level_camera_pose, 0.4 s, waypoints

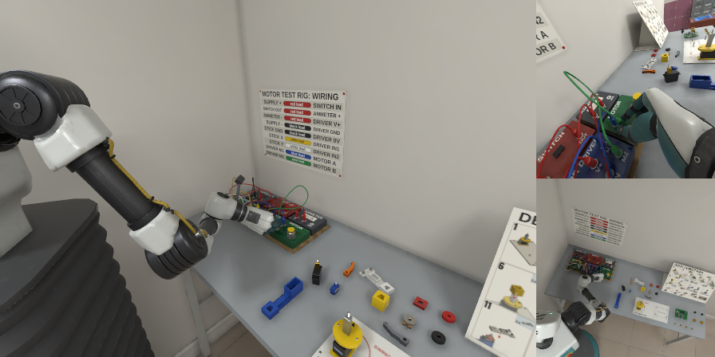R -5 517 781, 49 65 58, 77 0 -64, 1, tips 14 35 125, 16 56 127, 6 45 63, -10 43 56, -22 42 50. Base. Camera 580, -3 41 91, 100 7 0
R499629445549565558577500436001t500500500i500500500m500500500r500500500l500500500 B500500500

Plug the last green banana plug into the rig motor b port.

R498629445549564558577500436000t502512497i502488496
